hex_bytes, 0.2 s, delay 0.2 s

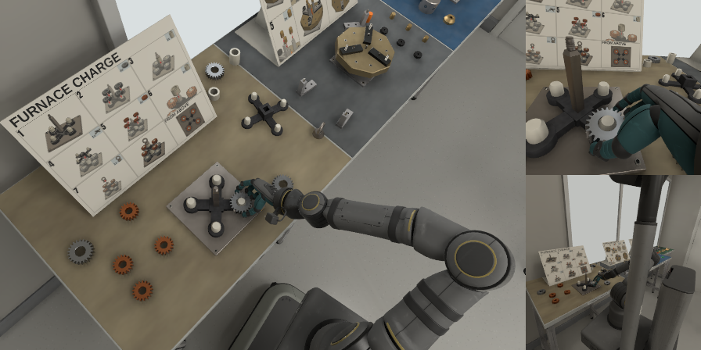R 38 877 312, -59 78 -19, -32 -1 95, 34, tips 13 7 104, 13 71 105, 5 38 53. Base. Camera 912, 9 91 40, 99 -10 0

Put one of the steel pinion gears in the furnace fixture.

7FA8098038008008008508017DD7FF7FA8137FF800800800800800800
